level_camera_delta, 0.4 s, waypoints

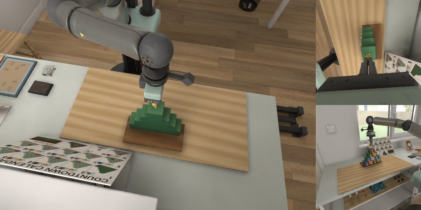R 2 554 305, 0 100 0, -16 0 -99, 3. Base. Camera 819, 2 89 46, 100 -2 0

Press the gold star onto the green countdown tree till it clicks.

R503506501500500500497 B500500500
